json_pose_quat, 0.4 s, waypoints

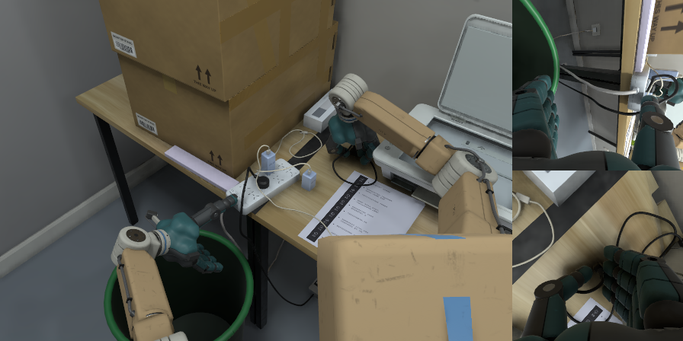R 488 -704 784, 2 -37 -93, -66 -71 26, 18, tips 0 -23 180, 43 21 184, 14 21 184, -14 21 184, -43 21 184. L 624 -264 711, -11 -85 -51, -6 -51 86, 156, tips 0 97 180, 43 -93 183, 14 -93 183, -14 -93 183, -43 -93 183. Camera 67 213 1632, 47 -54 -69, -76 -65 -1
{"right": {"position": [0.488, -0.704, 0.784], "rotation": [0.171, 0.921, -0.342, 0.076], "gripper": 0.018, "thumb": [0.000, -0.023, 0.180], "index": [0.043, 0.021, 0.184], "middle": [0.014, 0.021, 0.184], "ring": [-0.014, 0.021, 0.184], "little": [-0.043, 0.021, 0.184]}, "left": {"position": [0.624, -0.264, 0.711], "rotation": [0.493, 0.868, -0.054, -0.032], "gripper": 0.156, "thumb": [0.000, 0.097, 0.180], "index": [0.043, -0.093, 0.183], "middle": [0.014, -0.093, 0.183], "ring": [-0.014, -0.093, 0.183], "little": [-0.043, -0.093, 0.183]}}

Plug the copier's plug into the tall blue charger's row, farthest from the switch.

{"right": {"position": [0.487, -0.706, 0.781], "rotation": [0.171, 0.921, -0.343, 0.074], "gripper": 0.013, "thumb": [0.000, -0.024, 0.180], "index": [0.043, 0.012, 0.184], "middle": [0.014, 0.018, 0.183], "ring": [-0.014, 0.018, 0.184], "little": [-0.043, 0.012, 0.184]}, "left": {"rotation": [0.491, 0.869, -0.054, -0.032], "thumb": [0.000, 0.094, 0.181]}}
